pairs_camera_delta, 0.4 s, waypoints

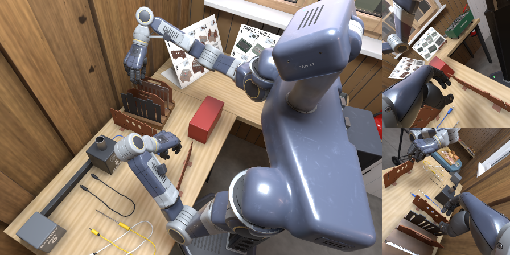R -214 -205 949, -8 60 79, -33 74 -59, 22, tips 15 28 124, 24 65 126, 6 65 125, -10 40 67, -22 39 60. L -75 98 855, 4 49 87, -72 61 -32, 20, tips 15 -29 124, 24 -64 125, 6 -64 125, -10 -40 66, -21 -39 60. Base. Camera 1793, 8 -60 -80

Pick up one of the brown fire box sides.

R: position x=+0 y=+0 z=+0 grip=+1 thumb thumb_x=+0 thumb_y=+1 thumb_z=+0 index index_x=+0 index_y=+0 index_z=+0 middle middle_x=+0 middle_y=+0 middle_z=+0 ring ring_x=+0 ring_y=+0 ring_z=+0 little little_x=+0 little_y=+0 little_z=+0 | L: position x=+20 y=+15 z=+13 rotation rx=-3.8 ry=+12.3 rz=+23.7 grip=+2 thumb thumb_x=+0 thumb_y=+1 thumb_z=+0 index index_x=+0 index_y=+0 index_z=+0 middle middle_x=+0 middle_y=-1 middle_z=+0 ring ring_x=+0 ring_y=+0 ring_z=+0 little little_x=+0 little_y=-1 little_z=+0 | base forward=+0 left=+0 turn_left=+0.0
